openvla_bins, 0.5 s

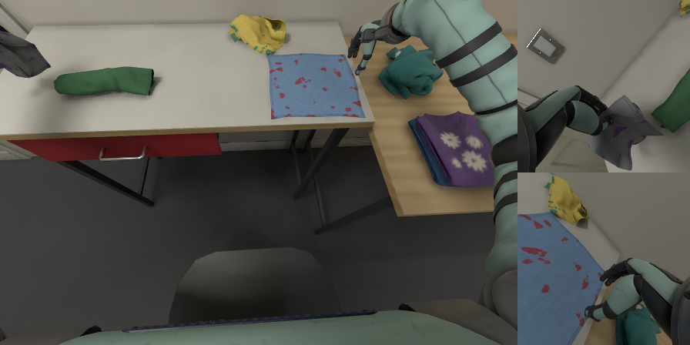R 251 -288 494, -1 39 92, -5 -92 39, 50, tips 12 8 105, 18 70 106, 3 71 105. L -578 -293 363, -1 31 95, -5 95 -31, 0, tips 14 -37 102, 17 -49 105, 3 -47 104. Base. Head -3 52. Camera 1243, 1 -41 -91

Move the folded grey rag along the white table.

128 128 128 128 128 128 159 128 128 128 128 128 128 128 128 128 92 139 143 139 122 113 0 128 127 128 128 128 128 128 128 128 128 128 128 128 128
